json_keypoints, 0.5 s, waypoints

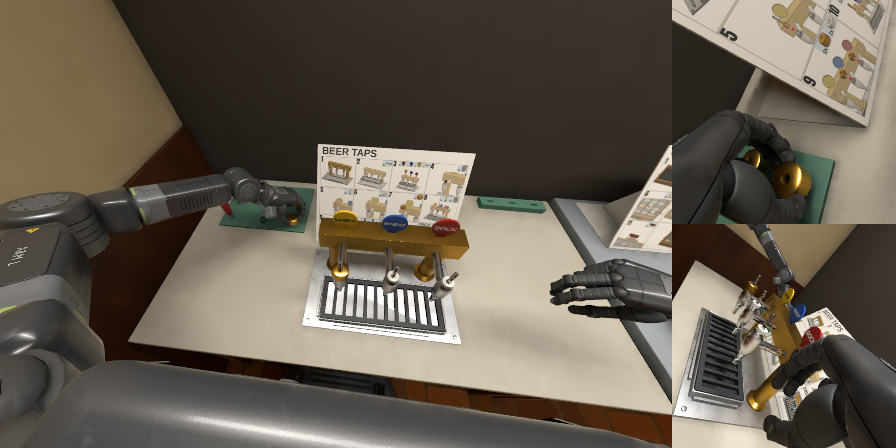R 252 -386 222, 14 38 -91, 31 86 40, 26, tips 15 26 124, 24 67 126, 7 68 126, -10 40 66, -21 39 60. L 518 205 48, 0 0 -100, -71 71 0, 30, tips 15 -24 124, 24 -69 125, 6 -69 125, -10 -41 59, -21 -40 54. Base. Head 7 52. Camera 76 8 625, 60 7 -80, 12 -99 0
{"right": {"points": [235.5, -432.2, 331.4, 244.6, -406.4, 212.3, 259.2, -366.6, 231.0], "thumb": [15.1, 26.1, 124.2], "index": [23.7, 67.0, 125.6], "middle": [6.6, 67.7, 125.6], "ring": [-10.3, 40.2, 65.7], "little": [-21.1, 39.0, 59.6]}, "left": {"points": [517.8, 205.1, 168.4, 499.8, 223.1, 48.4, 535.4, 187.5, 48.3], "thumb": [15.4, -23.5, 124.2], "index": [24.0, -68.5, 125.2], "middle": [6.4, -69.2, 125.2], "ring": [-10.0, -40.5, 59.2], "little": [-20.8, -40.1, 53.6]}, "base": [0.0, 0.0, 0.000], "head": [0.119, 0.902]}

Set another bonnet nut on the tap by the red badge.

{"right": {"points": [235.3, -432.0, 331.5, 244.4, -406.3, 212.4, 259.0, -366.5, 231.1], "thumb": [15.0, 25.3, 124.2], "index": [23.7, 66.4, 125.6], "middle": [6.6, 67.8, 125.6], "ring": [-10.3, 40.1, 65.6], "little": [-20.9, 38.9, 59.6]}, "left": {"points": [508.1, 207.2, 251.4, 495.4, 220.2, 131.5, 520.7, 194.5, 131.4], "thumb": [15.4, -34.6, 122.1], "index": [23.0, -63.5, 124.2], "middle": [6.5, -63.1, 123.1], "ring": [-10.0, -41.5, 57.2], "little": [-20.9, -41.4, 51.2]}, "base": [0.0, 0.1, 0.000], "head": [0.116, 0.902]}
